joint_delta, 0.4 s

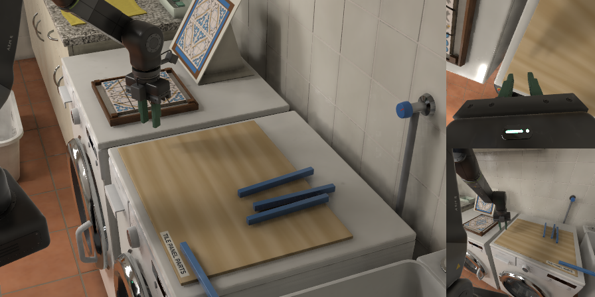R joints -11 37 94 0 48 -7, 523 21 91, 0 1 -100, 29 -96 -1, 30. Torso joints 490. Base. Camera -176 -1273 928, 49 69 -54, 81 -59 -1

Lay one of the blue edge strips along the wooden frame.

R618473551497474265500
